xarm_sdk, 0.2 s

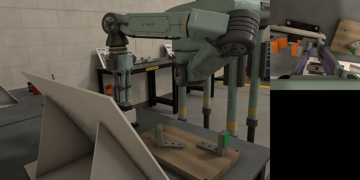R 567 -36 131, 0 1 -100, -22 98 1, 14. Base. Camera 934 523 315, -59 -77 -24, -78 62 -7
arm.set_servo_cartesian([567.0, -36.4, 130.9, 179.6, 0.1, -167.3])
arm.set_gripper_position(99)
base.move(0.0, 0.0, 0.0)

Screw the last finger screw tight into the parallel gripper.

arm.set_servo_cartesian([568.3, -35.8, 130.9, 180.0, 0.4, -142.3])
base.move(-0.1, 0.1, 0.0)
